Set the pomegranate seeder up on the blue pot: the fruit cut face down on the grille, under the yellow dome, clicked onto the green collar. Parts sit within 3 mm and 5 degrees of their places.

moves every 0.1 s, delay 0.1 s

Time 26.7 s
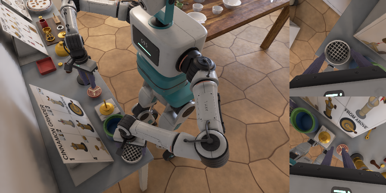C554 R429686404500600500411500545035e410614476 L483720330500600500402500521106e545626298

L496456505
L491455512
L486460521
L478471530
L473482536
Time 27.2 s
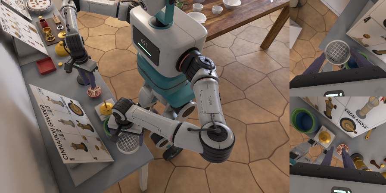C554 R429686404500600500411500545035e410615476 L479698336500600500402500521106e543617299

L472492538e456488513
L475500536e459492515
L480506530e467499513
L484511522e475504510
L490513512e485505506
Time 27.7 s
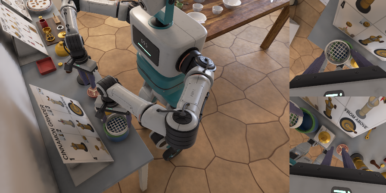C554 R429686404500600500411500545035e410615476 L466695355501600500402501521106e520612306

L496513505
L499509502
hold
L500501500
hold
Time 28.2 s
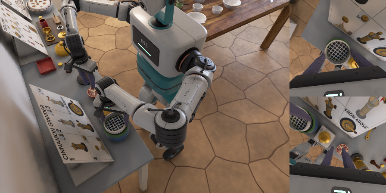C554 R429686404500600500411500545035e410615476 L463700358500600500402500521106e516614308

hold
hold
L500506501
L500511502
L500511502
L499509501
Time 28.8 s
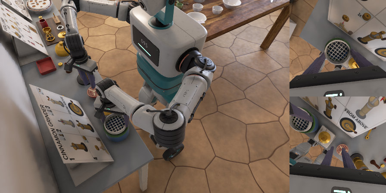C554 R429686404500600500411500545035e410615476 L463703359500600500402500521106e515616308

L500507500
L500506500
hold
L500501500
hold
hold
L500501499500500500515
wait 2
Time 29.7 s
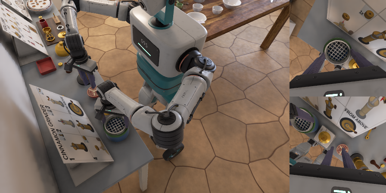C554 R429686404500600500411500545035e410615476 L463706359500600500402500521106e514617308

L500501500
hold
hold
R499503504500498500540 L500495500
R497510511500495500540 L500487500
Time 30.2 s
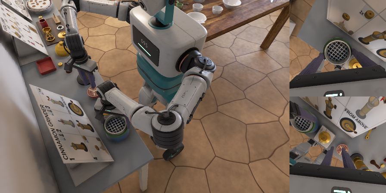C554 R429686404500600500411500545035e410615476 L463706359500600500402500521121e514618308

R495518519500491500540 L499478498
R492525525500487500540 L498471495
R493528525500487500540 L498468491
R494528521500489500540e501512522 L498470489
R496524515500492500535e501509515 L498476489
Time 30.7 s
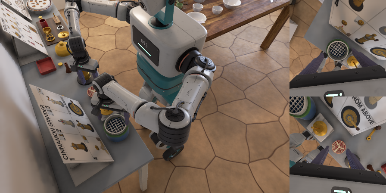C554 R426698415500600500404500526084e410621487 L462692356500600500402500521121e517612308

R498520508500496500500e501507505 L499484491
R499513503 L500492495e504495500
R499505501 L500497498
L499498500
hold
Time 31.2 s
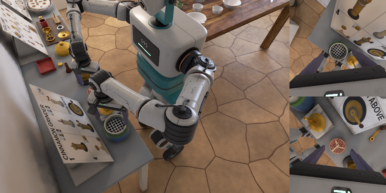C554 R425705418500600500402500521108e410624491 L462686353500600500402500521121e520608307

hold
R500509500 L498498502503499501479
R500518499 L496494504507497502500
R500523499 L494491506512495502500
R500524499 L492488508514494502500
